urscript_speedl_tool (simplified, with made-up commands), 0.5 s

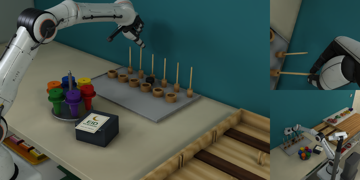R 27 594 1695, 55 76 33, -42 -9 90, 0, tips 21 53 177, 23 76 178, 9 62 96, -14 57 86, -30 57 77. Base. Camera 779, 0 44 90, 100 0 0

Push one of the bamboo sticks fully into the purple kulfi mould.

speedl(in_tool([-0.005, -0.006, -0.022, 0.03, 0.02, 0.01]), a=5)
rq_move(255)
set_thumb([0.000, 0.000, 0.000])
set_index([0.000, 0.000, 0.000])
set_middle([0.000, 0.000, -0.003])
set_ring([-0.002, 0.003, -0.003])
set_little([-0.001, 0.002, -0.001])
set_base([0.000, 0.000, 0.000])
